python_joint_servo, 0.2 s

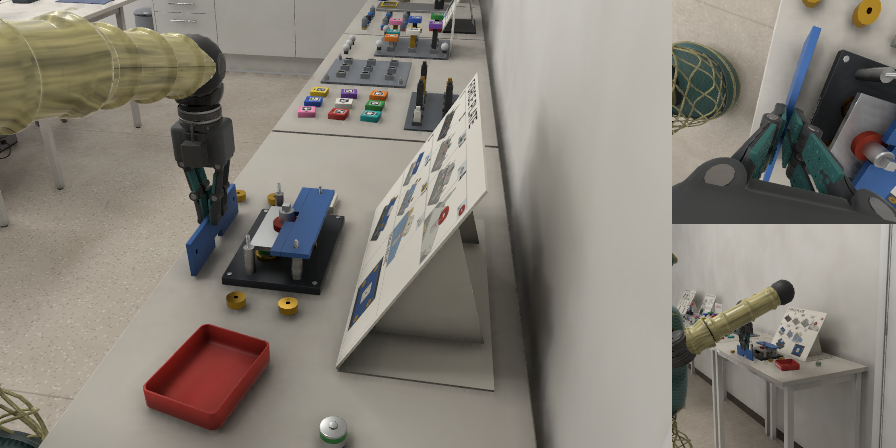R joints 117 19 72 108 112 75 2, 629 99 887, 1 0 -100, 98 -18 1, 7. Torso joints 464. Base. Camera 823 -769 1358, 1 87 -50, 100 0 1
arm.servo_j([2.042, 0.332, 1.255, 1.878, 1.948, 1.304, 0.034])
arm.gripper.move(0.007)
torso.move(0.464)
base.move(0.000, 0.000, 0.000)

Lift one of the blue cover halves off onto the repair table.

arm.servo_j([2.038, 0.336, 1.258, 1.877, 1.952, 1.303, 0.029])
arm.gripper.move(0.000)
